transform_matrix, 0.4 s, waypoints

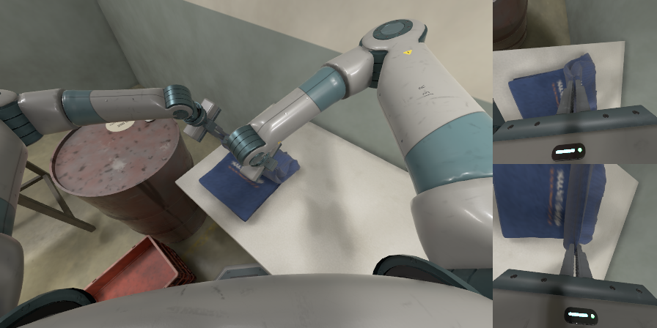R 478 -123 1029, 35 -36 -87, 61 -61 50, 5. L 642 45 1028, 35 -35 -87, 62 -61 49, 6. Base. Head -5 55. Camera 129 -6 1560, 57 -5 -82, -9 -100 0
right matrix: 0.710 0.613 0.348 0.478 0.705 -0.613 -0.357 -0.123 -0.005 0.499 -0.867 1.029; gripper: 0.005
left matrix: 0.705 0.617 0.349 0.642 0.709 -0.612 -0.351 0.045 -0.003 0.495 -0.869 1.028; gripper: 0.006
base: 0.000 0.000 0.000
head: -0.089 0.960

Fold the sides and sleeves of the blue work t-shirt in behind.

right matrix: 0.710 0.612 0.350 0.486 0.705 -0.612 -0.359 -0.131 -0.006 0.501 -0.865 1.039; gripper: 0.000
left matrix: 0.705 0.617 0.350 0.650 0.709 -0.611 -0.351 0.037 -0.003 0.496 -0.868 1.040; gripper: 0.005
head: -0.091 0.959
